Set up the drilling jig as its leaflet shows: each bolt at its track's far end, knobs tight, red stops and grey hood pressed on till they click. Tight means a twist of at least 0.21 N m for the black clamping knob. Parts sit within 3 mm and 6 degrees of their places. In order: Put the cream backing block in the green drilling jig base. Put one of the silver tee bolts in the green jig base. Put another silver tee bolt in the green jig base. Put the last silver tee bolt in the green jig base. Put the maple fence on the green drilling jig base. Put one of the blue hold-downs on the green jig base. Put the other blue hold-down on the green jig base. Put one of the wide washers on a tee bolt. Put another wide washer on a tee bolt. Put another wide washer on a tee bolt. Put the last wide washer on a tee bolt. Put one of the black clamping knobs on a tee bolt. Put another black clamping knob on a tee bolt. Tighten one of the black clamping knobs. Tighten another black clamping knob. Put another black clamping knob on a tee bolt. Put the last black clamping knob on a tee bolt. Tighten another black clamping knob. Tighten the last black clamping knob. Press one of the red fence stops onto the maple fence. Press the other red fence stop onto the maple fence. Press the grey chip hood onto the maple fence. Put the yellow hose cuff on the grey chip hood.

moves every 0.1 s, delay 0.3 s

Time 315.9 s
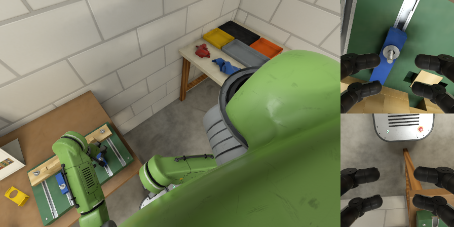C560 R491667268500600499420500440036t519474631i518526631m482526631r482474631e561630283 L411677289489599505463501407036t519526630i518474631m482474631r482526630e450639221

L508483468498481495500e513478480
L505488479499487497500e510483487
L502493488499492498500
hold
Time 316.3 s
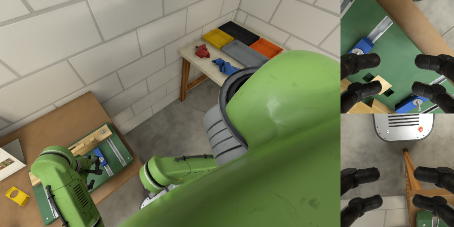C559 R491668268500600499420500441036t519474631i518526631m482526631r482474631e561630284 L415668273495600502496502400036t519526630i518474631m482474631r482526630e454633213

hold
hold
hold
Lt500502502i500498502m500498502r500502502
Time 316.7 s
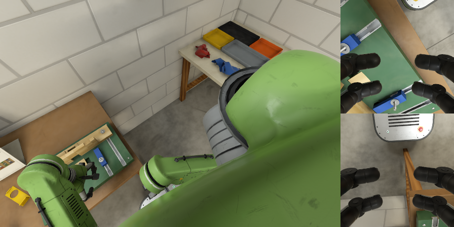C559 R491668268500600499420500441036t519474631i518526631m482526631r482474631e561630284 L417664267498600501509501400036t519526630i518474631m482474631r482526630e457628209

Lt500511509i500488510m500488510r500512510
Lt500526516i500471516m500471516r500530516
Lt500540513i500464513m500464513r500536513
Li500470506m500470506r500530506
Lt500519500i500480500m500480500r500520500
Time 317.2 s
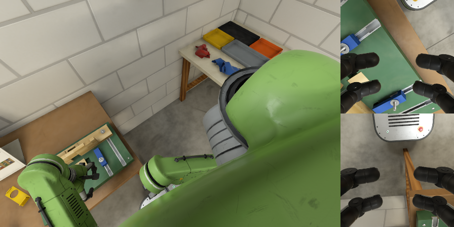C559 R491668268500600499420500440036t519474631i518526631m482526631r482474631e561630284 L417664267498600500509500400051t519533637i518466638m482466638r482534638e457628209

Lt500509499
hold
hold
Rt500499501i500501501m500501501r500499501
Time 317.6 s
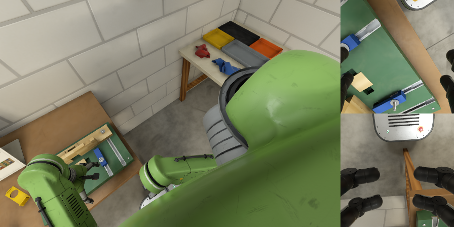C559 R491668268500600499420500440036t519474631i518526631m482526631r482474631e561630284 L417664267498600500509500400123t519569648i518430647m482430648r482569647e457628209

Rt500492507i500508507m500508507r500492507
Rt500478515i500524515m500524515r500476515
Rt500462515i500536515m500536515r500465515
Rt500467508i500537508m500537508r500463507
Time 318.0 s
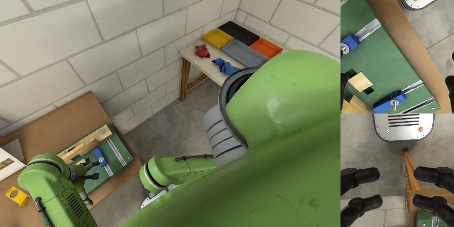C559 R491668268500600499420500440036t519474631i518526631m482526631r482474631e561630284 L417664267498600500509500400126t519574647i518426647m482426647r482574646e457628209

Rt500476500i500524501r500476500
Rm500511499
Ri500503499
hold
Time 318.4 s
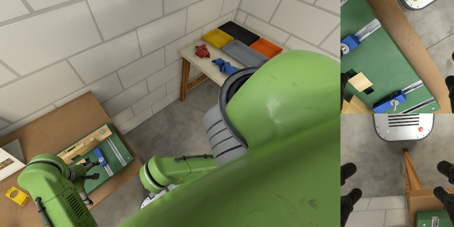C559 R491668268500600499420500440117t519434648i518568648m482568648r482433648e561630284 L417664267498600500509500400126t519574647i518426647m482426647r482574646e457628209

Rr500499500
B500502500
B500505500
L500500499 B500509500
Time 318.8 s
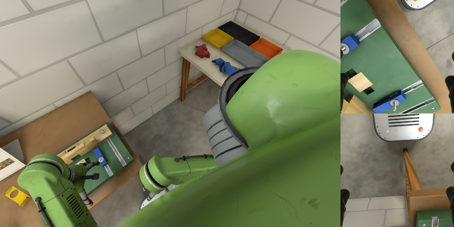C559 R491668268500600499420500440126t519426646i518573647m482574647r482427646e561630284 L417664267498600500509500400126t519574647i518426647m482426647r482574646e457628209

B500513500
B500517500
B500521500
B500525501
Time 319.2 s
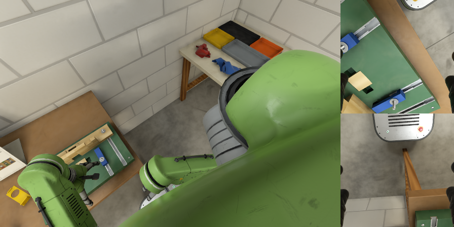C560 R491668268500600499420500440126t519426646i518574647m482574647r482426646e560630283 L417664267498600500509500400126t519574647i518426647m482426647r482574646e456628208

B500528501
B500531500
B500534500
B499537500
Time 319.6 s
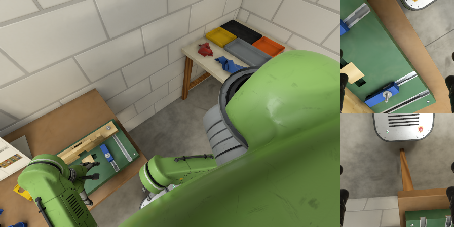C560 R491668268500600499420500440126t519426646i518574647m482574647r482426646e561630284 L417664267498600500509500400126t519574647i518426647m482426647r482574646e457628209

B499540501
B500543501
B500547501
B500550500
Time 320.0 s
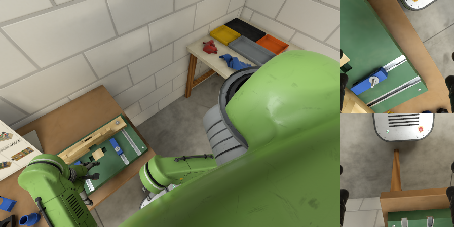C560 R491668268500600499420500440126t519426646i518574647m482574647r482426646e559630282 L417664267498600500509500400126t519574647i518426647m482426647r482574646e455628207

B500552500
B500554501
B499556501
B500559501
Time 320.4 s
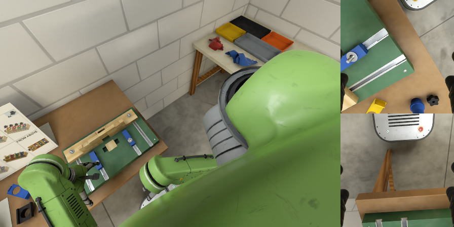C560 R491668268500600499420500440126t519426646i518574647m482574647r482426646e561630284 L417664267498600500509500400126t519574647i518426647m482426647r482574646e457628208

B500561500
B500563501
B499564501
B500566501
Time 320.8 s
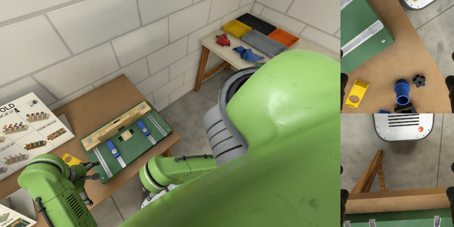C560 R491668268500600499420500440126t519426646i518574647m482574647r482426646e561630284 L417664267498600500509500400126t519574647i518426647m482426647r482574646e457628209

B500567500
B500569501
B499569501
B499570501
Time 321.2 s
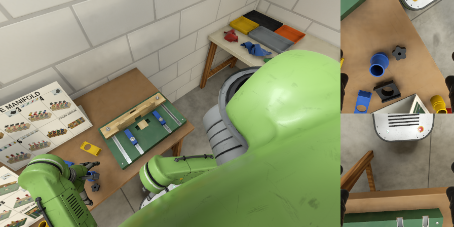C559 R491668268500600499420500440126t519426646i518574647m482574647r482426646e561630284 L417664267498600500509500400126t519574647i518426647m482426647r482574646e457628209

B499571501
B500572501
B500572501
B500572501
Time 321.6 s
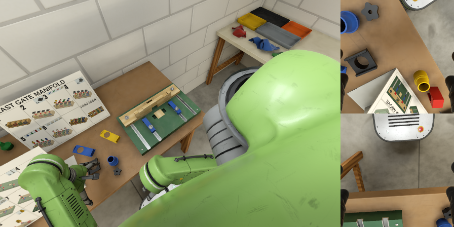C559 R491668268500600499420500440126t519426646i518574647m482574647r482426646e561630284 L417664267498600500509500400126t519574647i518426647m482426647r482574646e457628209

B500572501
B500571500
B499570500
B499570501
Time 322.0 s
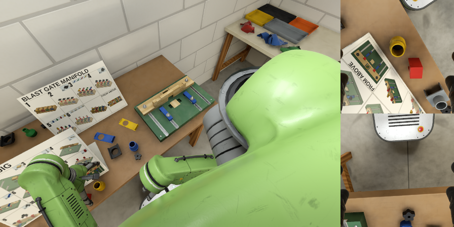C559 R491668268500600499420500440126t519426646i518574647m482574647r482426646e558630282 L417664267498600500509500400126t519574647i518426647m482426647r482574646e454628206

B500569501
B500568501
B499567501
B499565501
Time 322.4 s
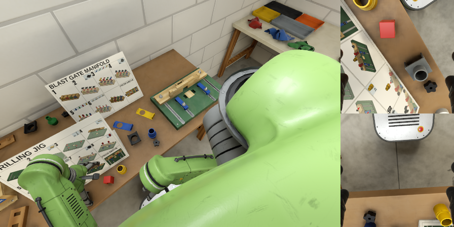C559 R491668268500600499420500440126t519426646i518574647m482574647r482426646e558630282 L417664267498600500509500400126t519574647i518426647m482426647r482574646e454628207

B500563501
B500562501
B500560501
B500558500
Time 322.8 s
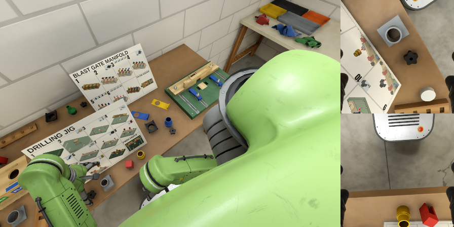C559 R491668268501600499420500440126t519426646i518574647m482574647r482426646e561630284 L417664267498600500509500400126t519574647i518426647m482426647r482574646e458628209

B500555500
B499553501
B499551501
B500548500
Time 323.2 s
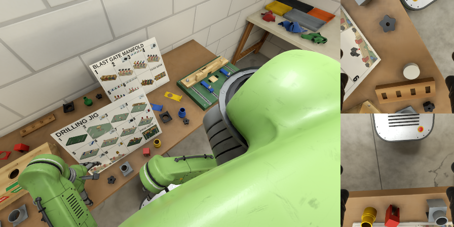C559 R491668268501600499420500440126t519426646i518574647m482574647r482426646e559630282 L417664267498600500509500400126t519574647i518426647m482426647r482574646e455628207

B500545500
B500542501
B500539501
B500535500
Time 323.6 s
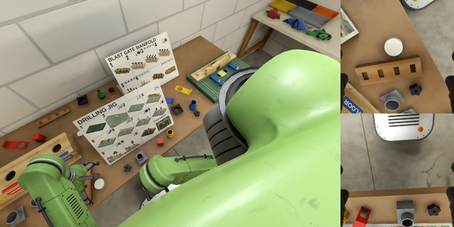C559 R491668268501600499420500440126t519426646i518574647m482574647r482426646e561630284 L417664267498600500509501400126t519574647i518426647m482426647r482574646e458628209

B500532500
B500529501
B500526501
B500522500
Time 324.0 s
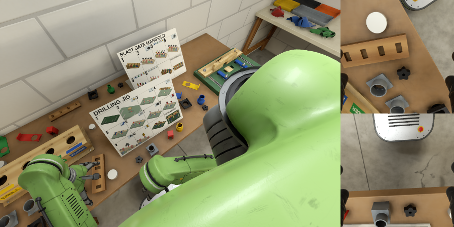C559 R491668268501600499420500440126t519426646i518574647m482574647r482426646e562630284 L417665267498600500509500400126t519574647i518426647m482426647r482574646e458628209

B500518500
B500515500
B500511500
B500508500
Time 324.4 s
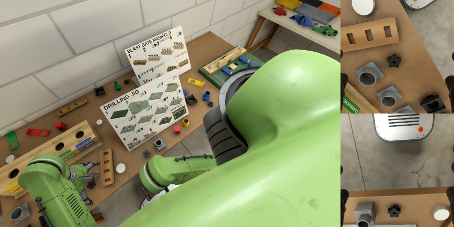C559 R491668268501600499420500440126t519426646i518574647m482574647r482426646e561630284 L417664267498600500509501400126t519574647i518426647m482426647r482574646e458628209

hold
hold
hold
hold
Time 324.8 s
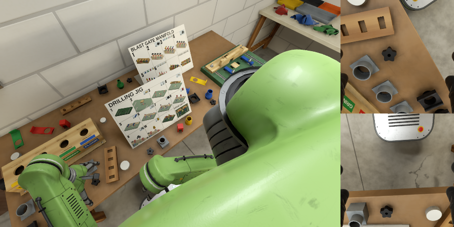C559 R491668268501600499420500440126t519426646i518574647m482574647r482426646e561630284 L417664267498600500509500400126t519574647i518426647m482426647r482574646e458628209

hold
hold
Rt500501500i500499500r500501500 Lt500499500r500499500
Rt500507500i500494500m500494500r500507500 Lt500493500i500506500m500506500r500493500
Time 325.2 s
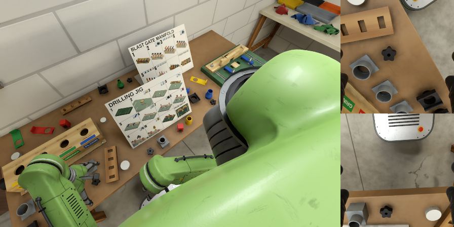C560 R491668268500600499420500440126t519426646i518574647m482574647r482426646e561630284 L417664267498600500509500400126t519574647i518426647m482426647r482574646e457628209

Rt500512500i500488500m500489500r500512500 Lt500488500i500512500m500511500r500488500
Rt500511500i500489500m500489500r500512500 Lt500489500i500511500m500511500r500488500
Rt500508500i500489500m500490500r500512500 Lt500492499i500511499m500510499r500488500
Rt500506500i500489500m500490500r500512500 Lt500494500i500511500m500511500r500488500
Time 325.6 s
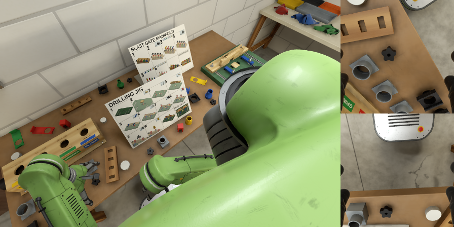C559 R491668268500600499420500440126t519429647i518571647m482572647r482428647e561630284 L417664267498600500509500400126t519572647i518428647m482428647r482571647e457628209

Rt500505500i500489500m500490500r500512500 Lt500495500i500511500m500511500r500488500
Rt500505500i500489500m500490500r500512500 Lt500494500i500512500m500512500r500488500
Rt500506500i500489500m500489500r500512500 Lt500493500i500512500m500511500r500488500
Rt500508500i500489500m500489500r500512500 Lt500492500i500512500m500511500r500488500
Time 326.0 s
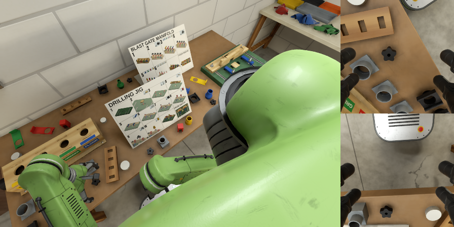C559 R491668268500600499420500440098t519442647i518556647m482558647r482445647e561630284 L417664267498600500509500400099t519559647i518443647m482443647r482555647e457628209

Rt500509500i500489500m500489500r500512500 Lt500491500i500512500m500512500r500488500
Rt500509500i500488500m500489500r500512500 Lt500491500i500512500m500512500r500488500
Rt500509500i500488500m500488500r500511500 Lt500491500i500512500m500512500r500489500
Rt500509500i500495500m500488500r500505500 Lt500491500i500505500m500505500r500495500
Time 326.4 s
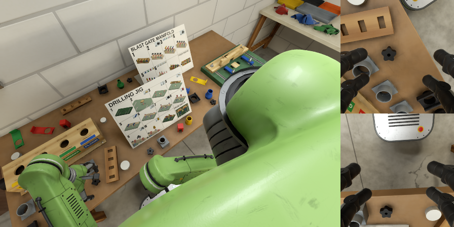C559 R491668268500600499420500440077t519450647i518543647m482545647r482459647e561630284 L417664267498600500509500400077t519550647i518458647m482457647r482541647e457628209

Rt500511500i500494500m500494500r500504500 Lt500489500i500505500m500506500r500496500
Rt500512500m500496500 Lt500488500
Rt500504499i500490498m500491498r500509498 Lt500496499i500510498m500510498r500491498
Rt500514496i500476492m500476492r500523492 Lt500486495i500524492m500524492r500477492
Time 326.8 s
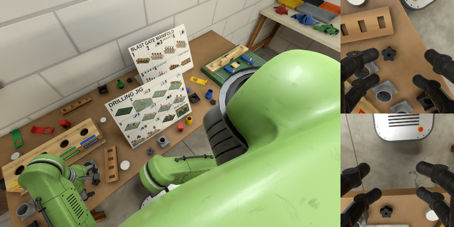C559 R491668268500600499420500440053t519461647i518530647m482531647r482472647e561630284 L417664267498600500509500400052t519539647i518471647m482470647r482528647e457628209

Rt500502499i500498499m500497499r500502499 Lt500496499i500504499m500504499r500497499
Rt500500501i500508502m500508502r500492502 Lt500500501i500492502m500492502r500509502
hold
Rr500493502 Lt500502501i500492502
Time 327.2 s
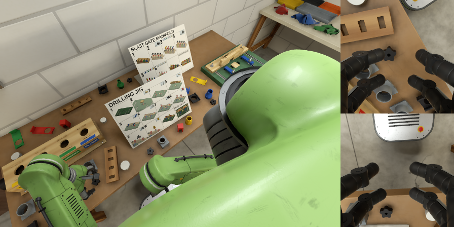C559 R491668268500600499420500440021t519477645i518514643m482514643r482486643e561630284 L417664267498600500509500400021t519523644i518486643m482486643r482513643e457628209

hold
L495505502
L487516505e496505507
L480529508e494507510
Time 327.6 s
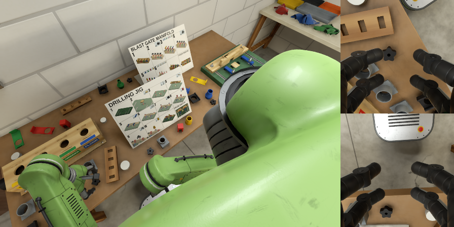C559 R491668268500600499420500440036t519473646i518525646m482526647r482475646e561630284 L417664267498600500509500400035t519526646i518475646m482475646r482526646e457628209

L477540510
L481542508
L488540504
L496533501
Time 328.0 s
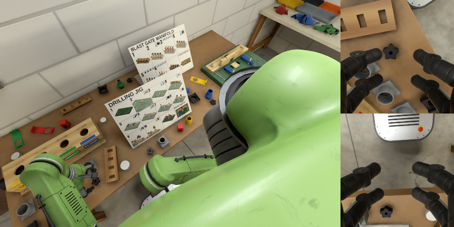C559 R491667268500600499420500440037t519473646i518526646m482526647r482474647e561630284 L412671269499600500509500400037t519526646i518474647m482474646r482527646e455630212

L500524500
L501514500
L501506500
hold
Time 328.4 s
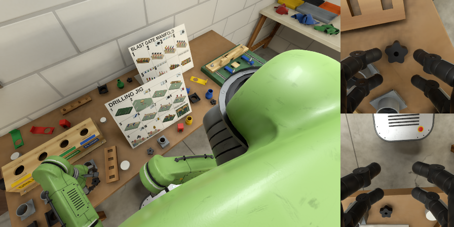C560 R491667268500600499420500440037t519473646i518526646m482526647r482474647e561630284 L407687271499600500509500400037t519526646i518474647m482474646r482527646e454636214

hold
hold
hold
L500501500
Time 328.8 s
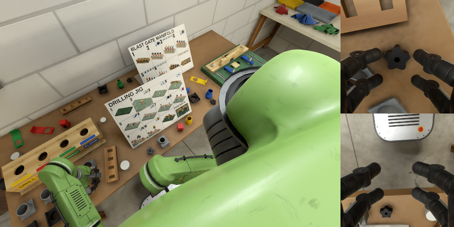C559 R491667268500600499420500440037t519473646i518526646m482526647r482474647e561630284 L407691272498600500509500400037t519526646i518474647m482474646r482527646e454637214

L500502500
hold
hold
hold
L501508500
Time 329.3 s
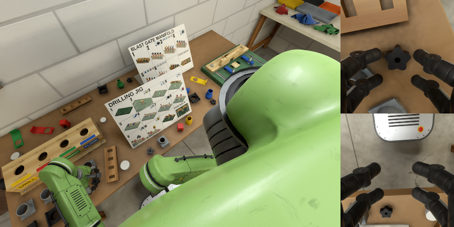C559 R491667268500600499420500440037t519473646i518526646m482526647r482474647e561630284 L407692272498600500509500400037t519526646i518474647m482474646r482527646e454637213

L502516500
L502515499
L501509499
L500504499
hold
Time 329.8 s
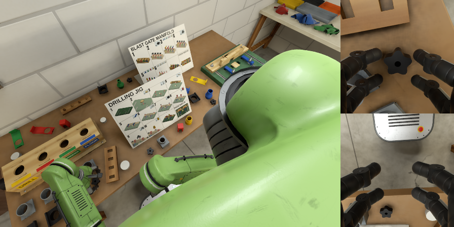C559 R491667268500600499420500440037t519473646i518526646m482526647r482474647e561630284 L407696272498600500509500400037t519526646i518474647m482474646r482527646e455638213

hold
Lt500497500i500503500m500502500r500498500
Lt500492500i500508500m500508500r500493500
Lt500488500i500512500m500512500r500489500
Lt500489500i500511500m500512500r500489500
